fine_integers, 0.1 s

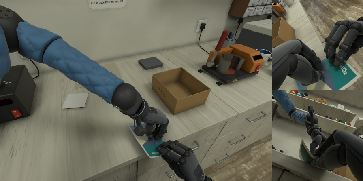R 402 40 9, 36 91 -21, 18 15 97, 0, tips 17 40 125, 24 53 125, 6 52 126, -13 49 122. L 440 77 17, -10 -1 -99, -73 68 7, 4, tips 17 -36 123, 24 -57 125, 6 -57 124, -14 -58 121. Camera 155 32 458, 72 29 -63, 37 -93 0
40181,3977,910,5592,22544,18668,0,1667,4039,12478,2399,5300,12539,560,5184,12602,-1274,4913,12153,44035,7730,1669,12234,-27838,-433,449,1695,-3576,12336,2437,-5681,12458,560,-5669,12383,-1355,-5788,12057

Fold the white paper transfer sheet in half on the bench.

40193,3986,713,5626,22609,18644,0,1860,6063,11709,2300,4118,12066,560,4460,12184,-1312,4822,12100,44195,8046,2898,12237,-27816,-539,689,1698,-3564,12373,2437,-5972,12548,560,-5950,12563,-1351,-5898,12092
